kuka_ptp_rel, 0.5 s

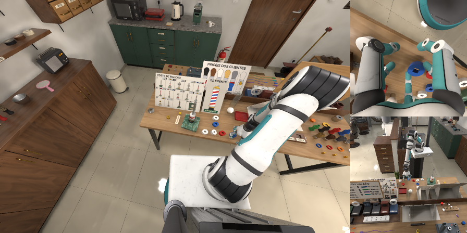R joints 41 41 120 -3 19 -92, 385 -285 40, -1 -1 -100, 59 81 -2, 74, tips 0 -44 147, 42 -14 147, 28 36 147, -28 36 147, -41 -14 147. Torso joints 755. Base. Camera 12 187 888, 54 2 -84, 3 -100 0

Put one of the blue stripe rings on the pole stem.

PTP_REL {A1 -6.22, A2 -9.39, A3 5.15, A4 -5.24, A5 3.68, A6 12.52}
GRIP(58.0)
SET_middle({middle_x -2.1, middle_y -0.1, middle_z -0.5})
SET_ring({ring_x 2.0, ring_y -0.7, ring_z -0.9})
